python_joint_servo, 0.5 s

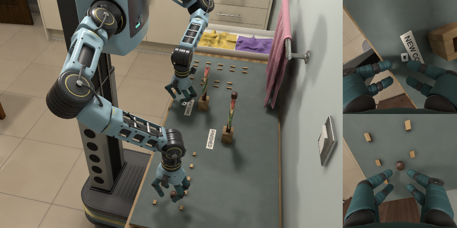R joints 54 83 -91 103 76 -55 35, 357 -427 65, 0 0 -100, 98 -18 0, 28, tips 18 -22 131, 19 22 131, -19 22 131, -19 -22 131. L joints 53 32 -104 117 -134 78 69, 262 61 45, -1 0 -100, 91 -42 -1, 24, tips 19 20 109, 19 -20 109, -19 -20 109, -19 20 109. Torso joints 794. Base. Camera 527 -1064 976, -20 73 -66, 96 27 2
right.servo_j([0.941, 1.444, -1.589, 1.795, 1.319, -0.968, 0.608])
right.gripper.move(0.028)
right.move_thumb(0.018, -0.022, 0.131)
right.move_index(0.019, 0.022, 0.131)
right.move_middle(-0.019, 0.022, 0.131)
right.move_ring(-0.019, -0.022, 0.131)
left.servo_j([0.922, 0.553, -1.808, 2.046, -2.339, 1.363, 1.208])
left.gripper.move(0.024)
left.move_thumb(0.019, 0.020, 0.109)
left.move_index(0.019, -0.020, 0.109)
left.move_middle(-0.019, -0.020, 0.109)
left.move_ring(-0.019, 0.020, 0.109)
torso.move(0.794)
base.move(0.000, 0.000, 0.000)

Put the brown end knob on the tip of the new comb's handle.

right.servo_j([0.937, 1.443, -1.591, 1.791, 1.315, -0.961, 0.608])
right.gripper.move(0.029)
right.move_middle(-0.019, 0.023, 0.131)
left.servo_j([0.913, 0.516, -1.807, 2.005, -2.348, 1.359, 1.209])
left.move_index(0.019, -0.021, 0.109)
